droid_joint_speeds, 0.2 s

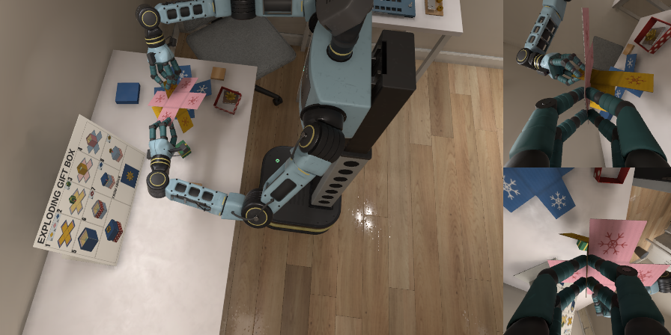R joints 77 9 -61 43 95 -95 -131, 565 -18 1033, -25 49 -83, -91 17 38, 0, tips 18 -5 130, 19 6 130, -19 4 131, -19 -6 129. L joints 30 34 -22 75 120 -73 -63, 550 133 1028, 15 -98 -13, -35 7 -93, 0, tips 19 3 129, 19 -7 131, -19 -4 129, -19 6 131. Torso joints 754. Base. Camera 220 677 2118, 3 -37 -93, -99 -13 2

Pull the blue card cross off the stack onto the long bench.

[0.00, 0.00, 0.00, -0.01, 0.00, 0.00, 0.00, 1.00, 0.000, 0.000, 0.000, 0.000, 0.000, 0.000, 0.000, 0.000, 0.000, 0.000, 0.000, 0.000, 0.00, 0.00, 0.00, 0.00, 0.00, 0.00, 0.00, 1.00, 0.000, 0.000, 0.000, 0.002, -0.006, 0.009, 0.005, -0.004, 0.005, 0.002, -0.007, -0.010, 0.000, 0.000, 0.000, 0.00]
